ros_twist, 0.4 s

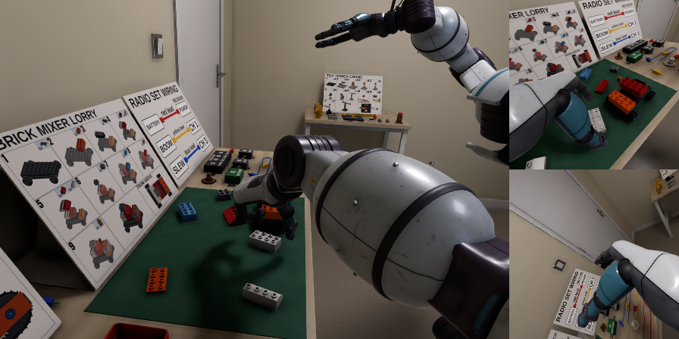R 482 -539 450, 97 7 -25, 1 -98 -22, 119, tips 21 -14 152, 30 130 154, 6 130 155. L 721 -81 53, -22 -32 -92, -82 57 0, 61, tips 21 -2 153, 21 -113 154, 9 -55 93. Base. Camera 825 539 414, -11 -93 -35, -99 11 4

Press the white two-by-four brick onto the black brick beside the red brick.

right_twist: {linear: {x: 0.000, y: 0.000, z: 0.000}, angular: {x: 0.00, y: 0.00, z: 0.00}}
right_gripper: {position: 0.119}
right_thumb: {thumb_x: 0.000, thumb_y: 0.000, thumb_z: 0.000}
right_index: {index_x: 0.000, index_y: 0.000, index_z: 0.000}
right_middle: {middle_x: 0.000, middle_y: 0.000, middle_z: 0.000}
left_twist: {linear: {x: 0.002, y: 0.002, z: -0.060}, angular: {x: 0.00, y: 0.00, z: 0.00}}
left_gripper: {position: 0.048}
left_thumb: {thumb_x: 0.000, thumb_y: -0.018, thumb_z: 0.000}
left_index: {index_x: 0.000, index_y: 0.021, index_z: 0.000}
left_middle: {middle_x: 0.000, middle_y: 0.000, middle_z: 0.000}
cmd_vel: {linear: {x: 0.000, y: 0.000}, angular: {z: 0.000}}
